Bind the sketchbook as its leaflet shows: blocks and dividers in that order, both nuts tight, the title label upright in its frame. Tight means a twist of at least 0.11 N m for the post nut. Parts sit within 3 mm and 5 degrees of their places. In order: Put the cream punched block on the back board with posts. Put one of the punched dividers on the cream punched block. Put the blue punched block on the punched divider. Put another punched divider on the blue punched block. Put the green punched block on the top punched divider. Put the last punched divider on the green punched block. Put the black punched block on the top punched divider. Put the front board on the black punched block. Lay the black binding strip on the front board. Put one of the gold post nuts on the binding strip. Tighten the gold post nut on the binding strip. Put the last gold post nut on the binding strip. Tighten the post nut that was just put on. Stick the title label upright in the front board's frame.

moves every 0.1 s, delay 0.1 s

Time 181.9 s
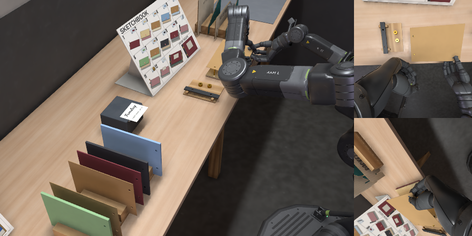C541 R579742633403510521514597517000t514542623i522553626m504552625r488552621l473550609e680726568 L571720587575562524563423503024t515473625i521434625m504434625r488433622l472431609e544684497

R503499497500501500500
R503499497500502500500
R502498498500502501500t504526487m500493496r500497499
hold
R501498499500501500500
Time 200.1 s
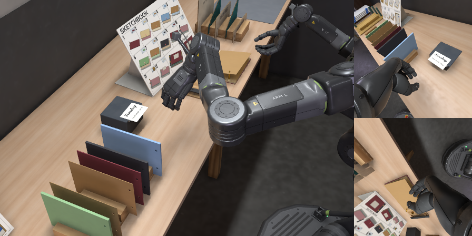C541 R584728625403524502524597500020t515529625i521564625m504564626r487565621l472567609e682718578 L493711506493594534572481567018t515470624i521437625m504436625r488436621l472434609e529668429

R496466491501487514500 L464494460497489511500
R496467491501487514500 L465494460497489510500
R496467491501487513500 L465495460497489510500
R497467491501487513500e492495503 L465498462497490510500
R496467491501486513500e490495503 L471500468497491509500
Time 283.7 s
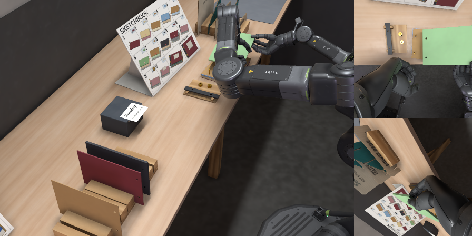C541 R582732640403480516484595527001t515537625i520554626m504553625r487551621l472550610e684727567 L565717583577558526559419503024t515473624i521433625m504434625r487433622l472431609e539680492

R499498499
L500500499
L501499499500501500500
L501499499
L501499499500500500500
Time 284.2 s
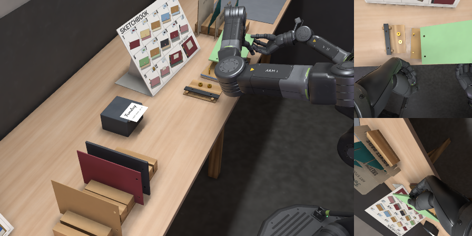C541 R581732640403480516485595527001t515537625i520554626m504553625r487551621l472550610e684727567 L568719584575562524563423503024t515473624i521433625m504434625r487433622l472431609e540680494

hold
hold
Rr501496498
hold
R499499495500501500500
R497500489499503500500
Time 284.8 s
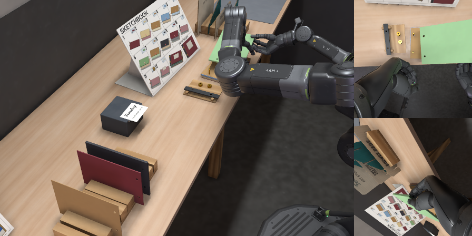C541 R581732640403480516485595526001t515537625i520554626m504554625r487552621l472550610e683727567 L568720584575562524563423503024t515473624i521433625m504434625r487433622l472431609e540680494

R495502483498505500500
R493503480498505500500e500507487 L500498498
R493505480499505500500e503505491
R493507481499505500500e503504492
R494508484498504500500e501504493
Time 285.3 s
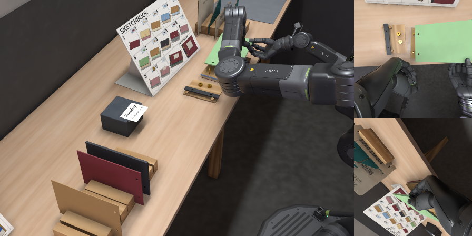C541 R578734633405481524488596526001t515537625i520554626m504554625r487552621l472550610e684730561 L568719584575562524563423503024t515473624i521433625m504434625r487433622l472431609e540680494

R496505489e501502496
R499503493499501500500e503500500
R500501497e504499503
Ri500478490m500495498e503499504
R500498499
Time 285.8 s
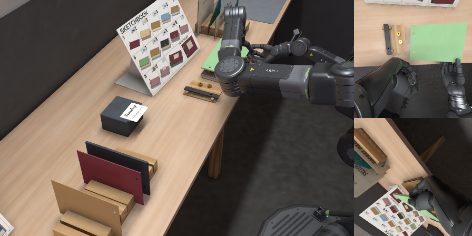C541 R577738628406483528489596524001t515537625i520554626m504554625r487552621l472550610e685731559 L568719584575562524563423503024t515473624i521433625m504434625r487433622l472431609e540680494

hold
hold
hold
hold
R501496499
R501494499500501501500
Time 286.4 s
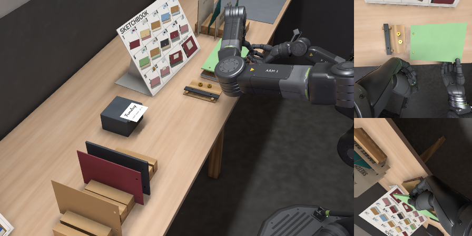C541 R576738628406483528489596524001t515537625i520553626m504554625r487552621l472550610e685731560 L568719584575562524563423503024t515473624i521433625m504434625r487433622l472431609e540680494

R501496499499501502500
R500501499498501502500
R500502499498500502500
Ri499478489m500496498r501496499
hold
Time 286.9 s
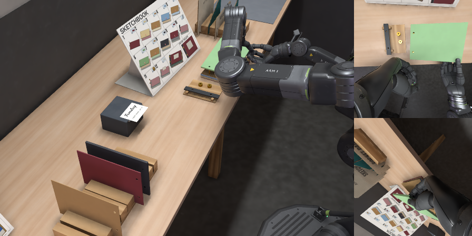C541 R576737628406481529488597523001t515537625i520553626m504554625r487552621l472550610e685731559 L568719584575562524563423503024t515473624i521433625m504434625r487433622l472431609e540680494

hold
hold
R501499500
hold
R501501500
R500503499
